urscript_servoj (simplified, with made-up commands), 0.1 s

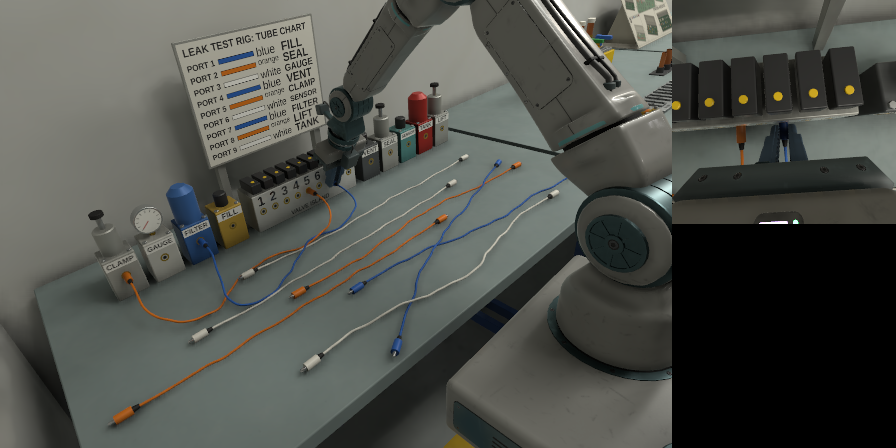R joints 12 40 8 95 -10 20 4, 700 -59 907, 43 -1 -90, -4 -100 0, 12. Torso joints 509. Base. Camera -41 506 1353, 68 -51 -52, -65 -75 -12
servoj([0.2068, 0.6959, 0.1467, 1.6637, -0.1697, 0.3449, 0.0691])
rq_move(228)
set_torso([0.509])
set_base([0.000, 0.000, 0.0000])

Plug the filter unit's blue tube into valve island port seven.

servoj([0.2080, 0.6936, 0.1468, 1.6688, -0.1697, 0.3421, 0.0685])
rq_move(202)
set_base([0.000, 0.000, -0.0001])
